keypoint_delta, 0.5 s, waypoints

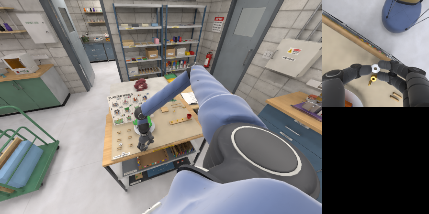R -119 837 471, 0 100 0, -67 0 -74, 12, tips 0 -20 158, 15 15 160, -15 15 160. Base. Camera 1738, 0 65 76, 100 0 0

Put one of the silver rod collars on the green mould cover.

R498427512493500491510500508t500504498i500496498m500497498 B500500500
